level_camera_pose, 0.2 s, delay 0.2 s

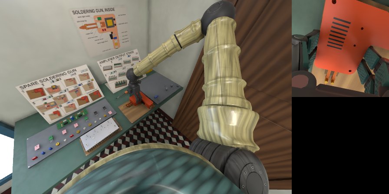R -87 603 552, 1 100 0, 66 0 -75, 78. Base. Head -27 47. Camera 1455, 0 73 68, 100 0 0
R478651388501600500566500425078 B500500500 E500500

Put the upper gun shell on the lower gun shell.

R478652388500600500566500425092 E501500
